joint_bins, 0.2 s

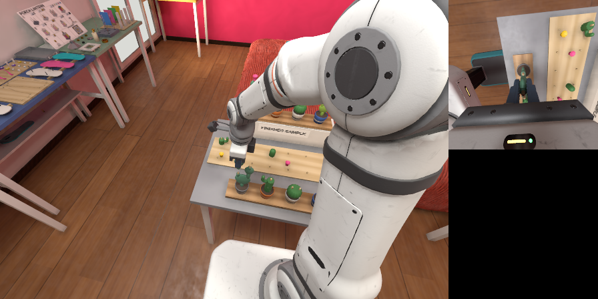R joints -28 11 128 0 41 121, 400 178 204, 0 -1 -100, 100 -5 0, 13. Torso joints 505. Base. Camera -1 163 752, 63 10 -77, 16 -99 0

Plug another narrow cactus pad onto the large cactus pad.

128 129 128 128 127 128 17 128 128 128 128
